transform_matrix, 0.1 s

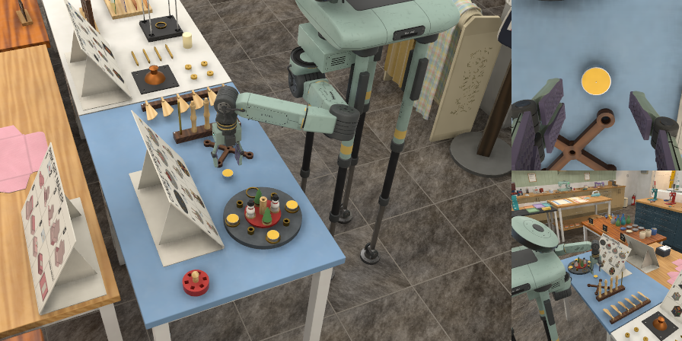R 603 188 75, 0 0 -100, 100 -7 0, 65. Base. Camera 1093 1553 1430, -29 -66 -70, -93 38 2
matrix: 0.071 0.997 0.003 0.603 0.997 -0.071 0.001 0.188 0.001 0.003 -1.000 0.075; gripper: 0.065
base: 0.000 0.000 0.000

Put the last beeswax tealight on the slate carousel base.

matrix: 0.071 0.997 0.003 0.602 0.997 -0.071 0.001 0.188 0.002 0.003 -1.000 0.066; gripper: 0.058
